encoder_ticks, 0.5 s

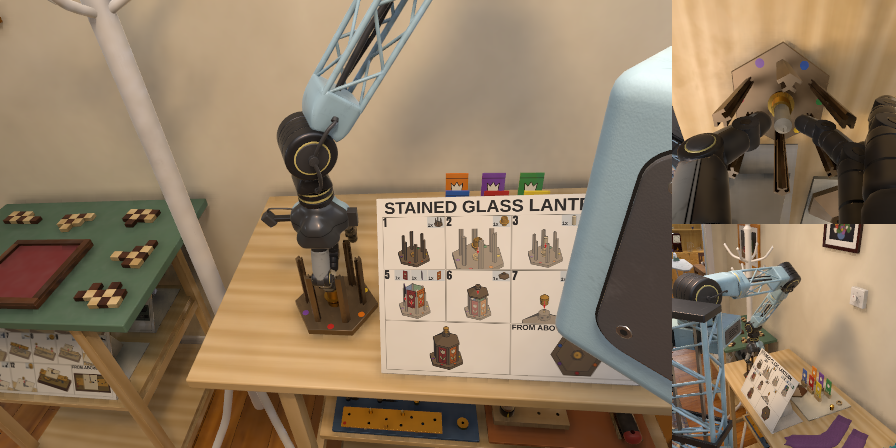R joints 29 87 38 94 84 -39 -66, 700 -1 97, 4 -3 -100, 70 -71 5, 26, tips 0 -27 176, 30 104 173, 0 22 178, -30 102 173. Torso joints 885. Camera 143 308 680, 69 -42 -60, -59 -79 -13
2373,3039,2486,3113,3006,1599,1292,26,0,-27,176,30,104,173,0,22,178,-30,102,173,885

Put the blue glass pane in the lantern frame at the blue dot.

2392,2977,2507,3166,3042,1583,1279,23,0,-23,176,30,125,156,0,21,178,-30,124,157,885
